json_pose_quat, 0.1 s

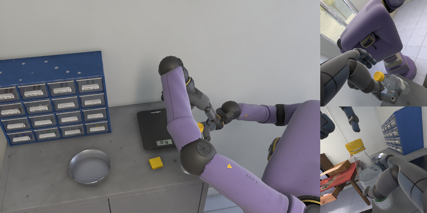R 475 69 123, -26 87 -42, 95 32 7, 50, tips 17 7 106, 26 73 106, 7 73 106. L 474 71 257, -2 0 -100, 95 30 -1, 52, tips 17 -6 105, 26 -74 106, 7 -74 106. Camera 179 756 997, 40 -62 -68, -83 -55 2
{"right": {"position": [0.475, 0.069, 0.123], "rotation": [0.418, -0.476, -0.695, -0.339], "gripper": 0.050, "thumb": [0.017, 0.007, 0.106], "index": [0.026, 0.073, 0.106], "middle": [0.007, 0.073, 0.106]}, "left": {"position": [0.474, 0.071, 0.257], "rotation": [0.007, -0.590, -0.808, 0.004], "gripper": 0.052, "thumb": [0.017, -0.006, 0.105], "index": [0.026, -0.074, 0.106], "middle": [0.007, -0.074, 0.106]}}

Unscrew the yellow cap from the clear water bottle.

{"right": {"position": [0.475, 0.069, 0.124], "rotation": [0.420, -0.474, -0.697, -0.337], "gripper": 0.035, "thumb": [0.020, 0.059, 0.086], "index": [0.026, 0.039, 0.093], "middle": [0.006, 0.054, 0.102]}, "left": {"position": [0.474, 0.070, 0.255], "rotation": [0.003, -0.651, -0.759, 0.003], "gripper": 0.053, "thumb": [0.016, -0.006, 0.105], "middle": [0.007, -0.075, 0.107]}}
